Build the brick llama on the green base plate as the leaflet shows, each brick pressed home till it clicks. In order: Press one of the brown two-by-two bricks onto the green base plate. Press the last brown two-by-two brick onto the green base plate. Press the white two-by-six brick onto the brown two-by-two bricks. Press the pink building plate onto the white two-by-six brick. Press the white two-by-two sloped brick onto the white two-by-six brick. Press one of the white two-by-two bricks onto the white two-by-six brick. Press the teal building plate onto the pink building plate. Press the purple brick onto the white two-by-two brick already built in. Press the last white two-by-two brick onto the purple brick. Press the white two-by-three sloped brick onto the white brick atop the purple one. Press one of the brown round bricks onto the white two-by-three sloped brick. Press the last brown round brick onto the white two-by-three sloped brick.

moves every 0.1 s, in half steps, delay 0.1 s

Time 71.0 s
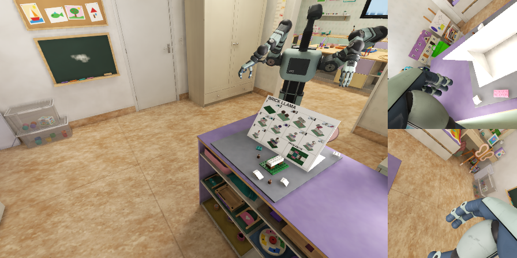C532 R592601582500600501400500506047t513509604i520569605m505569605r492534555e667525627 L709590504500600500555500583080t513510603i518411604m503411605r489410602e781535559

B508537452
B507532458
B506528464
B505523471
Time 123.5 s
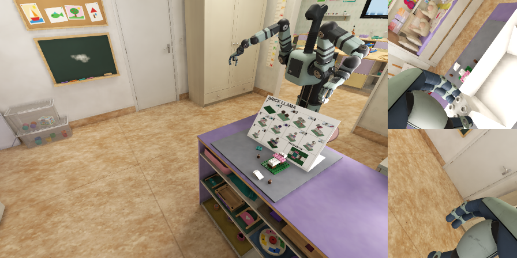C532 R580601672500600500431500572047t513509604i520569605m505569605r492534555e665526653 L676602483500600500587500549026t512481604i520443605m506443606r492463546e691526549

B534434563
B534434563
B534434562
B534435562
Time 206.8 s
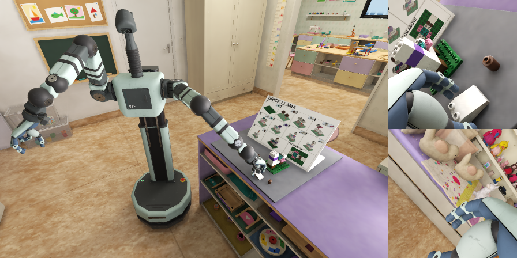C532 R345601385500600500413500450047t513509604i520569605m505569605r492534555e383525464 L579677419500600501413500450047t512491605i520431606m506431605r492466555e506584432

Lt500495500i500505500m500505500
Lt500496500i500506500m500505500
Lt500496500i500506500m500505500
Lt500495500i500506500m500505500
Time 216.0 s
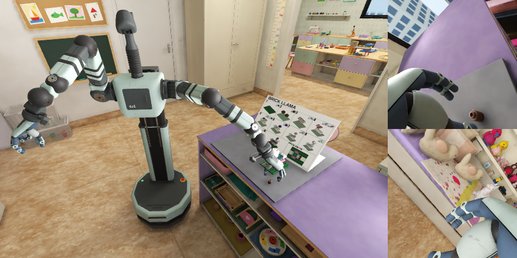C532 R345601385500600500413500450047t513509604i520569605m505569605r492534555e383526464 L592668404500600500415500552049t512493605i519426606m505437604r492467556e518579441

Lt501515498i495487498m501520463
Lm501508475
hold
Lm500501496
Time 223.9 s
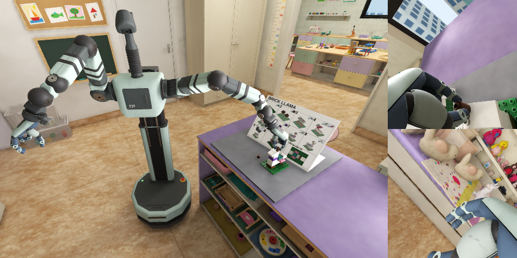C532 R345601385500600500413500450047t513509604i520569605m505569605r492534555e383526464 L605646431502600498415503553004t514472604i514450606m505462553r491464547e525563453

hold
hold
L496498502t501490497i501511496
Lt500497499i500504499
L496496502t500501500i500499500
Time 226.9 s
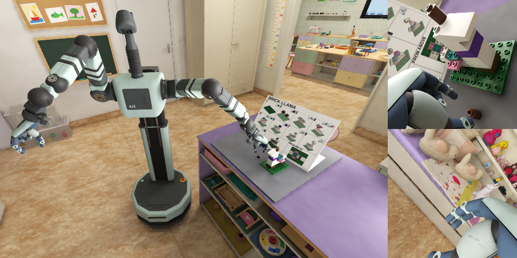C532 R345601385500600500413500450047t513509604i520569605m505569605r492534555e383526464 L591668451500600501400500503020t513483604i513438605m505463562r492466556e518569444

L500520509
L498522505
L499522503
L498520501
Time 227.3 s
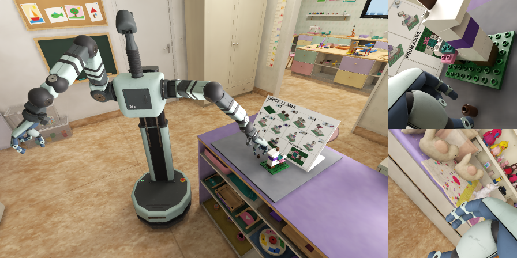C532 R345601385500600500413500450047t513509604i520569605m505569605r492534555e383526464 L591674452500600500400500503020t513483604i513438605m505463562r492466556e520573444

L498514501
L498508501
L498504501
hold
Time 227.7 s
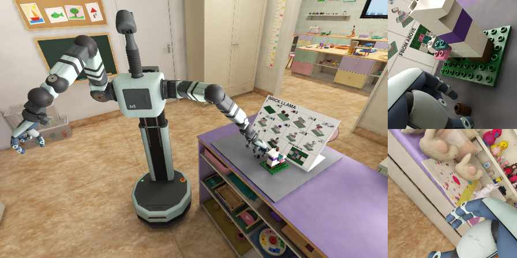C532 R345601385500600500413500450047t513509604i520569605m505569605r492534555e383526464 L592677452500600500400500503020t513483604i513438605m505463562r492466556e521576444

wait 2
Lt500497500i500503500
Lt500496500i500504500
Lt500496500i500504500
Lt500496500i500504500
Lt500497500i500504500
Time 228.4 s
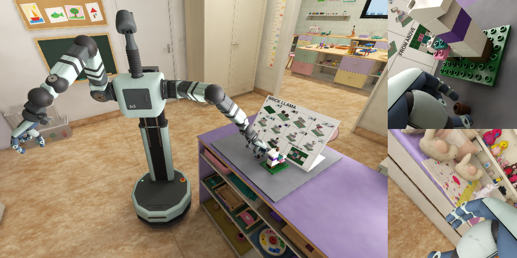C532 R345601385500600500413500450047t513509604i520569605m505569605r492534555e383526464 L592677452500600500400500503015t513480604i513441605m505463562r492466556e521576444

L499498503t500497500i500504500
Lt500497500i500504500
Lt499497500i500505500
Lt499497500i500505500
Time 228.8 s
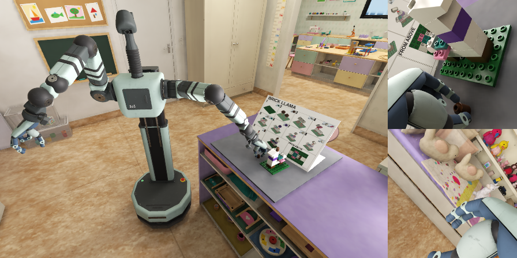C532 R345601385500600500413500450047t513509604i520569605m505569605r492534555e383526464 L592677452500600500400500503009t513476604i513446605m505463562r492466556e521576444

Lt500496500i501505500
Lt501500500i500501500
Lt501494499i501506498r500500499
Lt501489497i502511496m500500497r500500497
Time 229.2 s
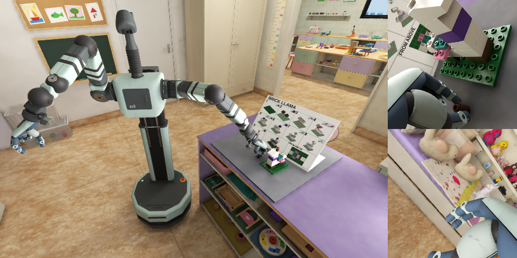C532 R345601385500600500413500450047t513509604i520569605m505569605r492534555e383526464 L592677452500600500400500503006t513475605i513449606m505463562r492466556e521576444

Lt501486495i502513495
L498490501
L498478501t501486495i502514495m500500497r500500498
L498464501500498500500r500500498
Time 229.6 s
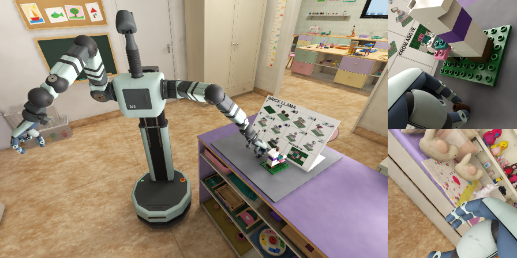C532 R345601385500600501413500450047t513509604i520569605m505569605r492534555e383526464 L592676452500600500400500503003t513473604i513450605m505463559r492466553e521575444

L502450499m500500497r500500498
L506436495500494500500
L515424486499490498500m500500498r500500498
L523414478499488498500e479460499
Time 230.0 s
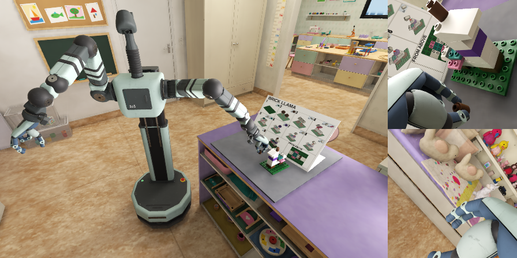C532 R345601385500600500413500450047t513509604i520569605m505569605r492534555e383526464 L593665450500600500400500499003t512473604i513451605m505463556r492466550e518566445

L526408472500486500500t502486496m500500498r500499498
L526410463502484499500
L524424459501482497500
L519442457499482498500m500499498r500499499
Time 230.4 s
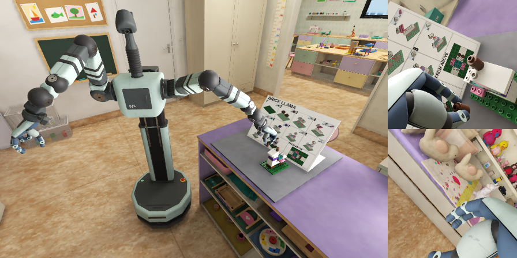C532 R345601385500600500413500450047t513509604i520569605m505569605r492534555e383525464 L598648445501600501400501490003t512473604i513451605m505463554r492465548e514560445

L515464462499482498500
L509486473499488498500
L503508487500494500500
L500516500
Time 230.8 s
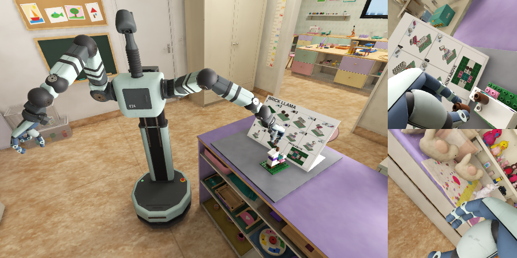C532 R345601385500600501413500450047t513509604i520569605m505569605r492534555e383525464 L602640436502600500402502478004t512473604i513451605m505462552r491464548e513559444

hold
hold
hold
hold
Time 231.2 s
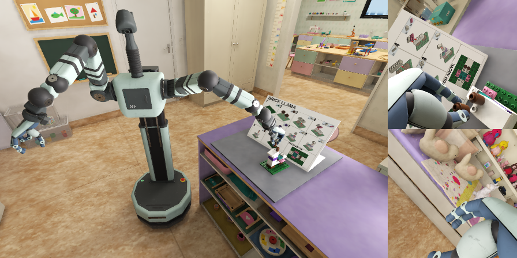C532 R345601385500600500413500450047t513509604i520569605m505569605r492534555e383525464 L602642436502600501403502477004t512473604i513451605m505462552r492464547e514561444

hold
L500504496501500497500
L500510491503500496500
L499510494
L497506499
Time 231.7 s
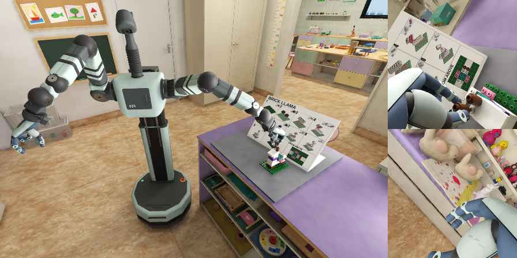C532 R345601385500600500413500450047t513509604i520569605m505569605r492534555e383525464 L602644435503600502403503477004t512473604i513451605m505462552r492464547e514562443

hold
L497500504
hold
hold
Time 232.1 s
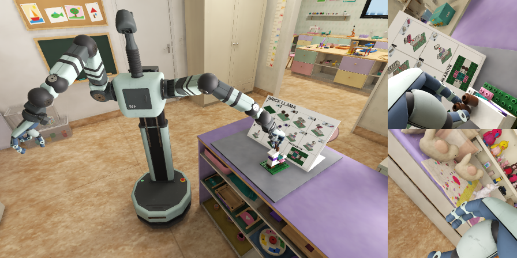C532 R345601385500600500413500450047t513509604i520569605m505569605r492534555e383525464 L602645434503600502403503477004t512473604i513451605m505462552r492464547e514563443

L498498501
hold
hold
L499496503498500501500
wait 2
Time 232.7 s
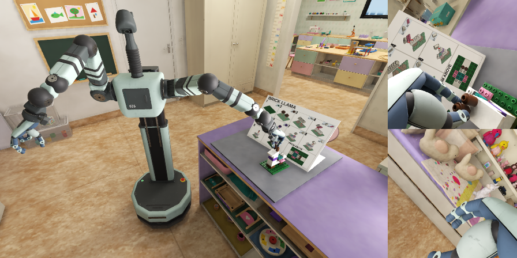C532 R345601385500600501413500450047t513509604i520569605m505569605r492534555e383525464 L602645434503600501403503477004t512473604i513451605m505462552r492464547e514563443

hold
L499500503
L499504503
L499506503
L498506501
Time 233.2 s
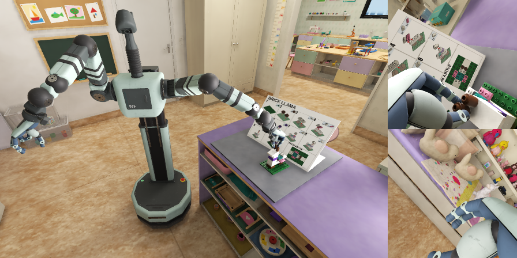C532 R345601385500600500413500450047t513509604i520569605m505569605r492534555e383525464 L603645434502600501403503477004t512473604i513451605m505462552r492464547e515563443

L496506502
L497508504
L497508504
L497506504
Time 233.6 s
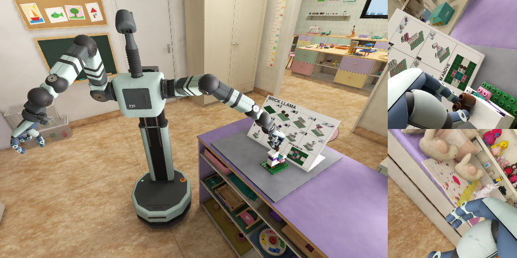C532 R345601385500600500413500450047t513509604i520569605m505569605r492534555e383525464 L603647434503600501403503477004t512473604i513451605m505462552r492464547e515564443

L497502504
L497498504
L497496504
hold
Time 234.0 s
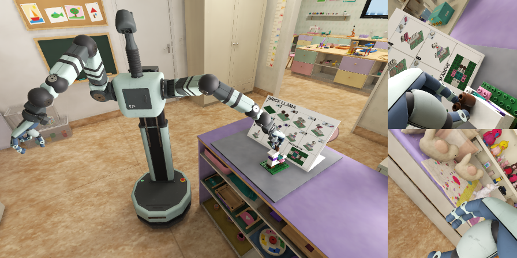C532 R345601385500600501413500450047t513509604i520569605m505569605r492534555e383526464 L603647434503600501403503477004t513473604i513450605m505462552r492464547e515564443

Lt502491497i502510497r500500499
Lt502494498i501506498m500500501
Lr500500501
L498498501m500501502
hold
Lt500497499i500503499m500500501
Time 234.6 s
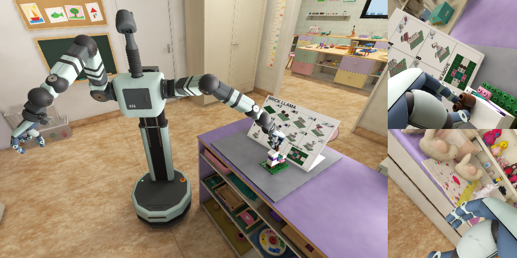C532 R345601385500600500413500450047t513509604i520569605m505569605r492534555e383525464 L603647434503600501403503477004t513474604i513450605m505463554r491464548e515564443

L499496503t500499500i500500501m500499499r500500499
L499494503t500501500i500499500
L496494502
L496492502t500501500i500499499
L498488501t500501500
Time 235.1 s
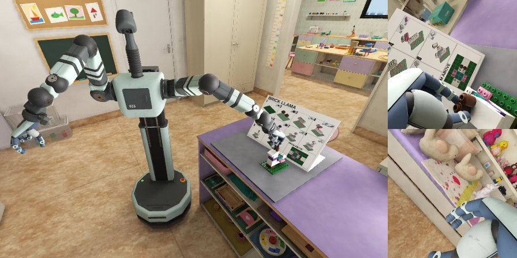C532 R345601385500600500413500450047t513509604i520569605m505569605r492534555e383525464 L603646434502600501403503477007t513475604i513449606m506462553r492464547e515564443

L498484501t501505500i500495500
L496478502t500508500i500491500m500500502r500501504
L495466504t500508500i500491500m500502504r500502505
L493454508498500501500t499504500m500500505r500502506
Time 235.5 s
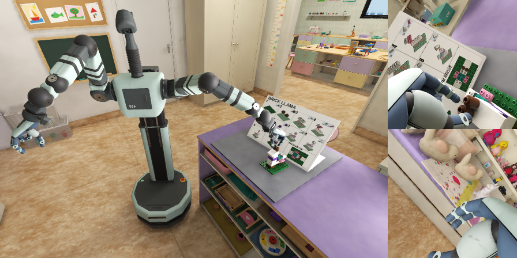C532 R345601385500600500413500450047t513509604i520569605m505569605r492534555e383525464 L603643434503600501403503477014t513479604i513444605m506462554r492464548e514562444

L486442516m500500505r500501504
L476434528m500500505r500500503
L465426537e460448509
L459424543501500502500e454446511
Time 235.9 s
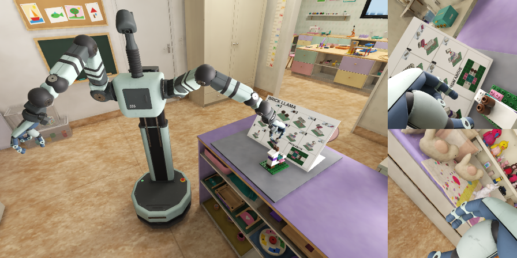C532 R345601385500600501413500450047t513509604i520569605m505569605r492534555e383525464 L600632437502600500403502477020t512484604i513438605m506463560r492466554e510553446

L458422545e455444518
L462428545499500503500m500500501e458448523
L467436541
L470448535
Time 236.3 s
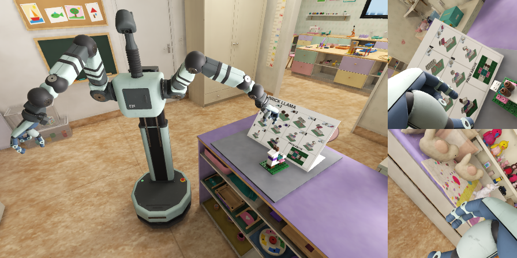C532 R345601385500600501413500450047t513509604i520569605m505569605r492534555e383525464 L592616446501600500403501477020t512484604i513438605m506463562r492466555e500541450

L475458526501500502500
L483468520
L488480512
L495490507
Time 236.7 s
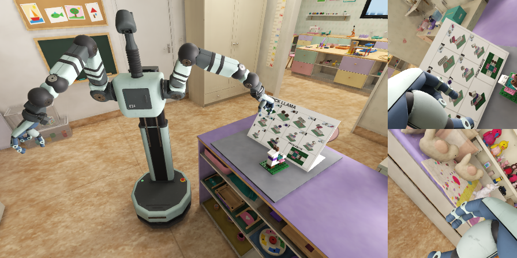C532 R345601385500600500413500450047t513509604i520569605m505569605r492534555e383526464 L587607452500600500403500478020t512484604i513438605m506463562r492466555e494535453

hold
hold
hold
hold
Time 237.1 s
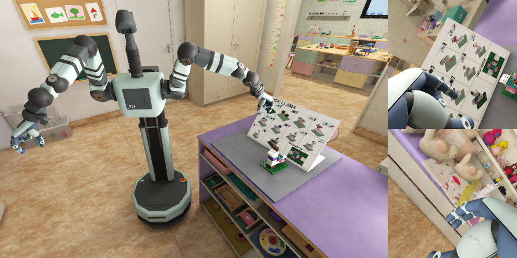C532 R345601385500600501413500450047t513509604i520569605m505569605r492534555e383526464 L586606453500600500403500477020t512484604i513438605m506463562r492466555e494534454

hold
hold
hold
hold
